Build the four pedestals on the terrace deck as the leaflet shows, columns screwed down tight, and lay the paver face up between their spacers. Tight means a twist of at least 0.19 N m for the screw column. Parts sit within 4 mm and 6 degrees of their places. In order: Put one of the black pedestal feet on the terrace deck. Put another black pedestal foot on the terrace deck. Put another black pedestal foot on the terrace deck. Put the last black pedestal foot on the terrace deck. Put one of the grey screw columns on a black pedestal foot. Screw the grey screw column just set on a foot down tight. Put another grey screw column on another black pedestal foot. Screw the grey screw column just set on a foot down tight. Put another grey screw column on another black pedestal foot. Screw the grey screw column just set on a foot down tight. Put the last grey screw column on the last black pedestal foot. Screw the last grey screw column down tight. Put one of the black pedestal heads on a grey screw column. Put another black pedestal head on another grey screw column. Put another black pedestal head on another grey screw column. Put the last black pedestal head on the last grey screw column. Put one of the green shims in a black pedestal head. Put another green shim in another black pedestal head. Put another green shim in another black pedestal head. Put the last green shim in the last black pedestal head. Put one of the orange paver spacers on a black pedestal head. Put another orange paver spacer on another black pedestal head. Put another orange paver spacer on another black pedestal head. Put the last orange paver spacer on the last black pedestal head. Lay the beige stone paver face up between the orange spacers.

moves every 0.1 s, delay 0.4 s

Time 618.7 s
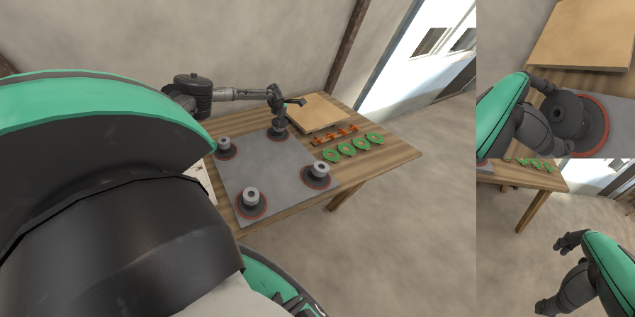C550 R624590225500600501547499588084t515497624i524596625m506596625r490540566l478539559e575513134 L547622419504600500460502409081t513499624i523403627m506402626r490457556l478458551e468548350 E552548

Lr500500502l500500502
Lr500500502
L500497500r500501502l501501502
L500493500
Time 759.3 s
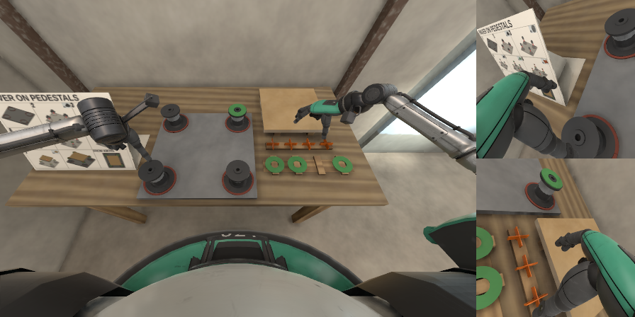C558 R569611357500600500430499572096t515488623i523606624m506607625r490540566l479539560e616556263 L420598327500600500576500435096t515512623i524396625m506394625r490460566l478460559e373537259 E500555

R538505480
R534510481
R528519484
R523527488
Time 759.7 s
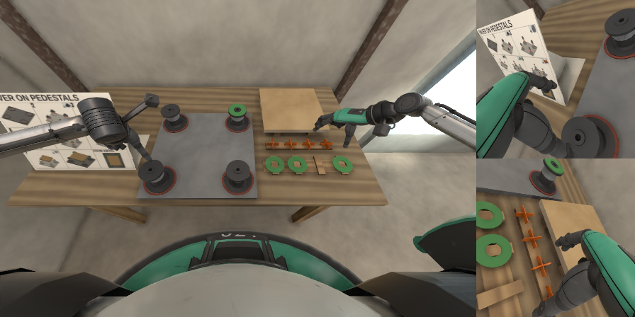C558 R587612348500600500430499571096t515488623i523606624m506607625r490540566l479539560e622547252 L420598327500600500576500435096t515512623i524396625m506394625r490460566l478460559e373537259 E500555

R516531491
R511531494
R507526497e497512504
R506520498
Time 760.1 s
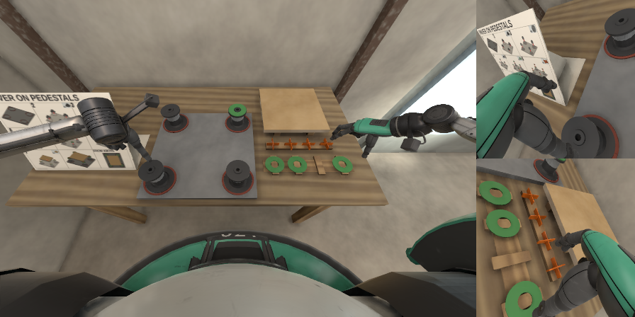C558 R601616340500600500430499572096t515488623i523606624m506607625r490540566l479539560e625540246 L420598327500600500576500435096t515512623i524396625m506394625r490460566l478460559e373537259 E500555

R504512499
R502507498
R501503499
hold
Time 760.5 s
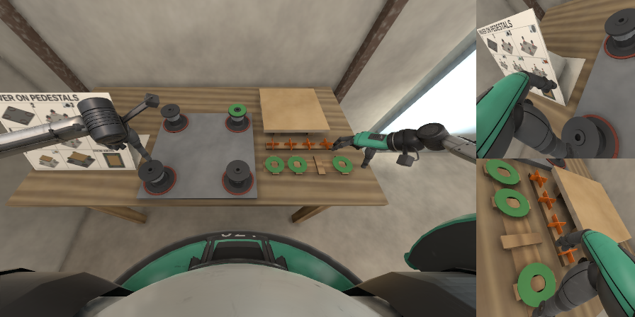C558 R606629337499600500430500571096t515488623i523606624m506607625r490540566l479539560e624545247 L420598327500600500576500435096t515512623i524396625m506394625r490460566l478460559e373537259 E500555

hold
hold
hold
hold
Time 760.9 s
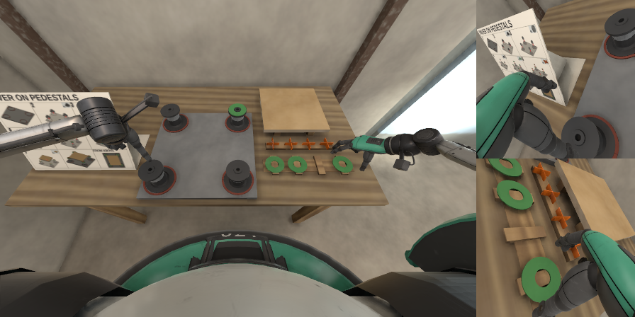C558 R608633336500600500430500571096t515488623i523606624m506607625r490540566l479539560e623547247 L420598327500600500576500435096t515512623i524396625m506394625r490460566l478460559e373537259 E500555

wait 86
R500501501
R501503501
R501506501
R501508502
R501511503
R501513502
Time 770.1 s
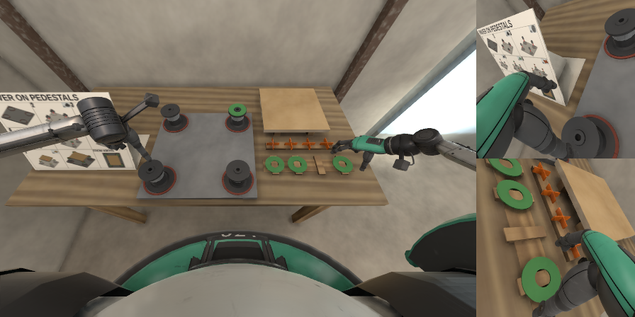C558 R608633336500600500430500572096t515488623i523606624m506607625r490540566l479539560e623547247 L420598327500600500576500435096t515512623i524396625m506394625r490460566l478460559e373537259 E500555

R501512501
R501510500
R500507500
R501504500
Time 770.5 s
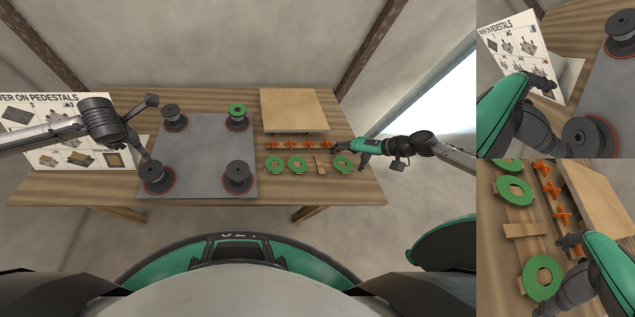C558 R608637337499600500430500571096t515488623i523606624m506607625r490540566l479539560e622550248 L420598327500600500576500435096t515512623i524396625m506394625r490460566l478460559e373537259 E500555

hold
R500500500
hold
hold
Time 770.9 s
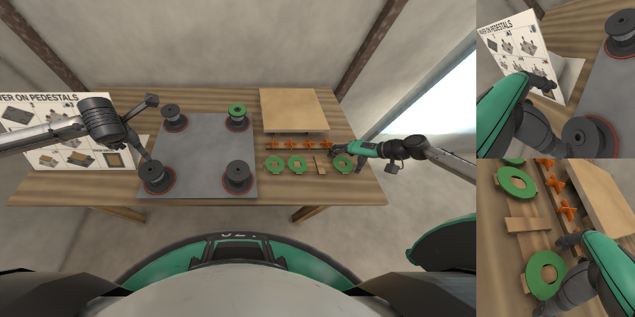C558 R608641337499600500430500571096t515488623i523606624m506607625r490540566l479539560e621554249 L420598327500600500576500435096t515512623i524396625m506394625r490460566l478460559e373537259 E500555

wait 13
Rt500505501i500496501m500499500
Rt500510501i500491501m500495500
Ri500491501m500495500
Rt500506500i500494500m500495500
Rt500506500i500494500m500495500
Rt500507500i500494500m500495500
Rt500507500i501494500m500495500
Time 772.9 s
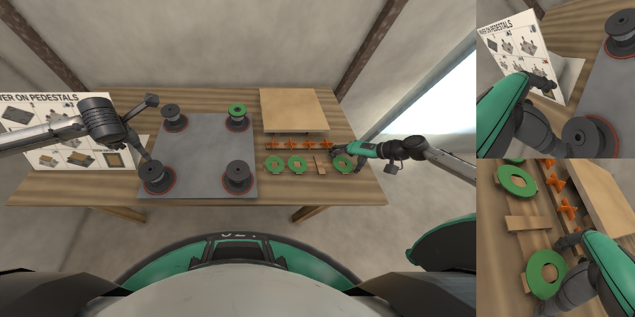C558 R609641338500600500430500571095t515493624i523601625m506605625r490540566l479539560e620554249 L420598327500600500576500435096t515512623i524396625m506394625r490460566l478460559e373537259 E500555

Rt500502500i500499500m500495500
Rm500495500
Rm500495500
Rm500495500
